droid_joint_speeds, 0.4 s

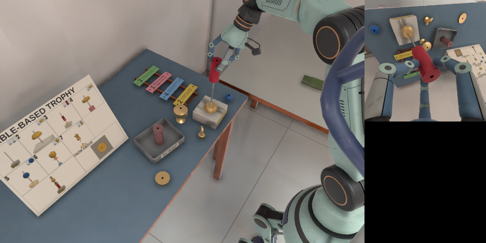R joints 33 18 85 33 71 -101, 487 -184 292, 24 36 -90, 49 76 43, 34, tips 0 -22 145, 25 11 146, -24 11 146. Torso joints 230. Base. Camera 131 526 976, 36 -49 -79, -81 -59 0

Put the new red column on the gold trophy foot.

[-0.04, 0.20, 0.29, 0.13, -0.43, -0.28, 0.86, 0.000, 0.000, 0.000, 0.000, 0.000, 0.000, 0.000, 0.000, 0.000, 0.000, 0.000, 0.000, 0.000]
